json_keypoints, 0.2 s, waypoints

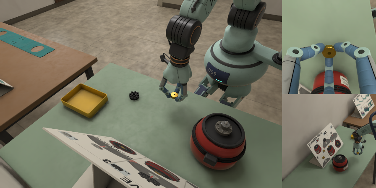R 460 90 73, 0 0 -100, -82 58 0, 22, tips 0 -19 146, 17 10 146, -17 10 146. Camera 804 402 537, -37 -60 -71, -83 56 -4
{"arm": {"points": [460.6, 90.5, 193.0, 477.3, 78.3, 73.0, 442.9, 102.7, 73.1], "thumb": [0.0, -18.7, 146.2], "index": [16.8, 9.9, 146.1], "middle": [-16.6, 9.6, 146.5]}}

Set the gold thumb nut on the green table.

{"arm": {"points": [460.6, 90.5, 170.0, 470.5, 81.4, 50.0, 449.8, 99.6, 50.1], "thumb": [0.0, -9.7, 142.2], "index": [7.8, 4.9, 141.1], "middle": [-6.6, 2.6, 141.5]}}
